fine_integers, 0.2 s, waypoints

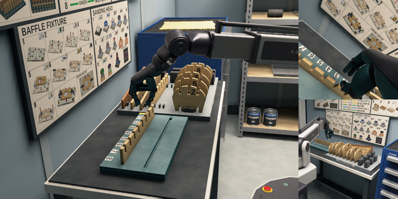R 723 222 126, 2 1 -100, 100 -8 2, 19, tips 15 30 122, 24 64 123, 6 65 123, -8 31 78, -18 32 70. Base. Camera 536 1203 518, 15 -92 -36, -99 -15 -4
72277,22227,12580,23064,21247,409,1940,1490,3022,12158,2363,6446,12271,625,6480,12301,-844,3119,7820,-1804,3218,7008,0,0,0

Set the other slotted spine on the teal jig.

71991,17919,12877,23107,21148,299,1964,1437,2985,12158,2355,6503,12273,690,6461,12298,-882,3121,7736,-1811,3183,6957,0,2,0
